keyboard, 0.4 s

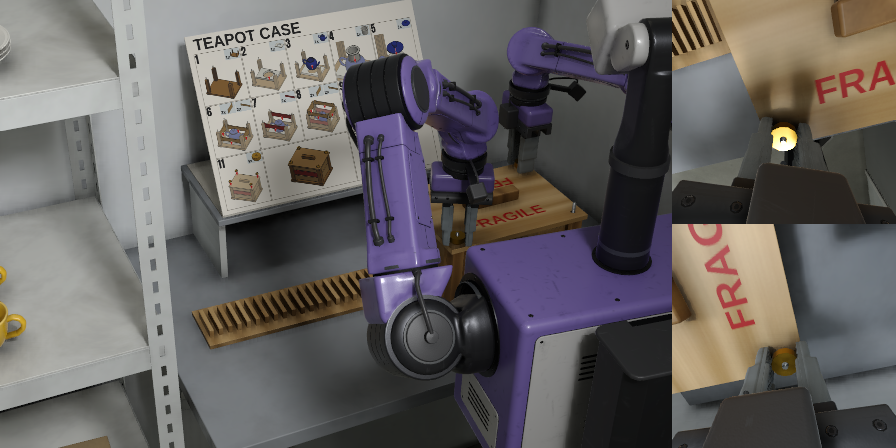R 335 960 1698, 0 100 0, -36 0 93, 25. L 200 962 1461, 0 100 0, 100 0 -5, 24. Base. Camera 1133, 0 54 84, 100 -1 0

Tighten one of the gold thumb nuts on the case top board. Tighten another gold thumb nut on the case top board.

R> e44 x25 L> e46 x24
